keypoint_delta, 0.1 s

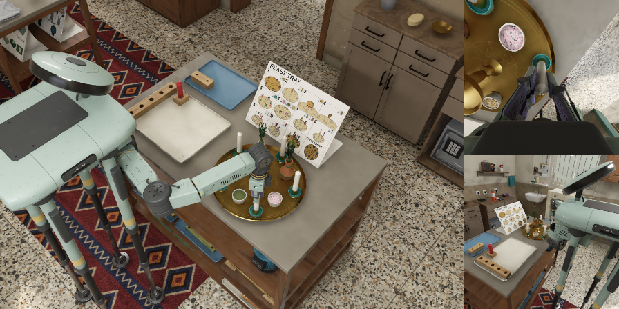R 101 1454 976, 0 100 0, -24 0 -97, 18. Base. Camera 2377, 0 78 63, 100 -1 0

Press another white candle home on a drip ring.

R500509499498500492502500508 B500500500
